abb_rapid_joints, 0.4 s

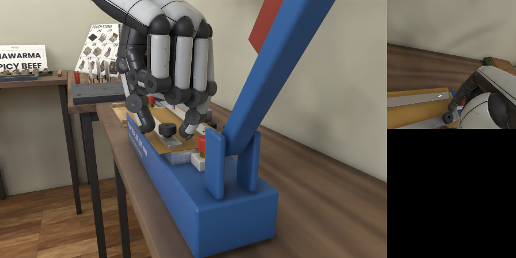R joints 14 -15 111 -38 63 20, 516 -165 100, -2 0 -100, 73 -69 -1, 18, tips 22 39 176, 22 95 178, 9 61 105, -14 57 94, -30 56 85. Torso joints 204. Base. Camera 411 -507 205, 37 88 -31, 92 -39 0
MoveAbsJ [14.5,-14.7,110.6,-38.2,62.7,19.6], vmax, fine, tool0;
g_MoveTo 17.7;
Set_thumb [21.7,39.0,176.2];
Set_index [21.6,94.7,177.7];
Set_middle [9.0,61.3,105.3];
Set_ring [-14.2,56.9,93.9];
Set_little [-30.5,55.6,84.5];
Set_torso [204.0];
Set_base [0.0,0.0,0.0];

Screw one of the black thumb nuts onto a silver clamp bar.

MoveAbsJ [24.4,-15.5,111.3,-9.3,55.9,-23.8], vmax, fine, tool0;
g_MoveTo 17.5;
Set_thumb [21.9,39.1,176.2];
Set_index [21.3,94.0,177.6];
Set_middle [8.8,61.2,105.1];
Set_ring [-14.6,56.9,93.4];
Set_little [-30.1,55.6,84.2];
